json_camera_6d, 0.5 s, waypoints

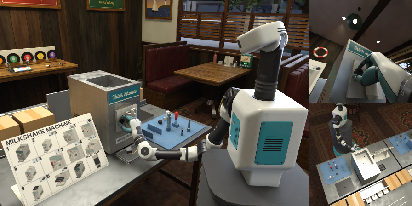R -175 96 1227, -74 -27 62, 20 -96 -18, 13, tips 23 27 124, 17 66 126, 6 45 69, -10 42 62, -22 41 56. Base. Camera 759, 3 -93 -36
{"arm": {"position": [-0.175, 0.096, 1.227], "rotation": [-0.640, 0.006, -0.769, 0.203, -0.963, -0.176], "gripper": 0.013, "thumb": [0.023, 0.027, 0.124], "index": [0.017, 0.066, 0.126], "middle": [0.006, 0.045, 0.069], "ring": [-0.010, 0.042, 0.062], "little": [-0.022, 0.041, 0.056]}, "base": [0.000, 0.000, 0.000]}

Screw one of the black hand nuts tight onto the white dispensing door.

{"arm": {"position": [-0.175, 0.098, 1.228], "rotation": [-0.641, 0.006, -0.768, 0.198, -0.965, -0.173], "gripper": 0.021, "thumb": [0.014, 0.023, 0.124], "index": [0.025, 0.069, 0.126], "middle": [0.006, 0.045, 0.069], "ring": [-0.010, 0.042, 0.062], "little": [-0.022, 0.041, 0.056]}, "base": [0.000, 0.000, 0.000]}
